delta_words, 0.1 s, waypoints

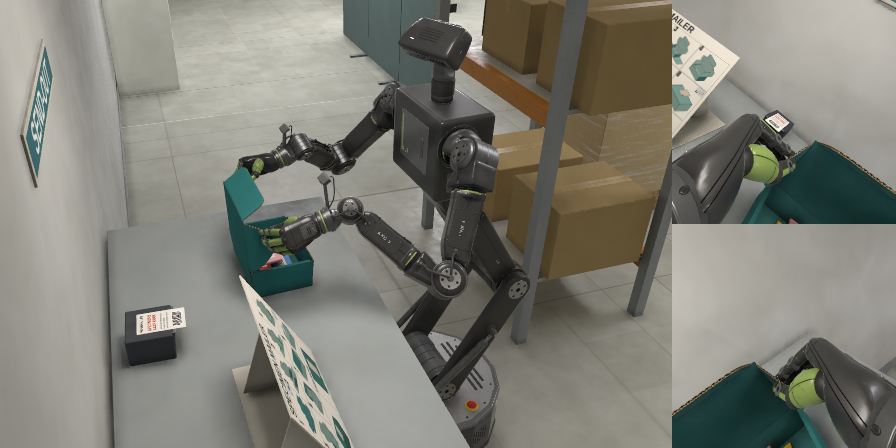R -288 912 1684, -39 40 -83, -91 -4 41, 0, tips 16 37 124, 19 52 126, 4 49 125, -12 47 121, -28 49 109. L -188 910 1419, -84 38 38, 43 4 90, 0, tips 17 -36 125, 23 -50 125, 4 -49 124, -12 -47 121, -28 -48 109. Base. Camera 1119, -1 53 85, 100 1 0

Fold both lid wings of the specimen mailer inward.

R right 18 down 7 near 18 tipaway 1 cw 12 tipright 1t501517493i500488495m500496498r500500500 L right 1 down 6 away 24 ccw 12 tipright 1t501480493i497512495m500500499r499500500 B500500500
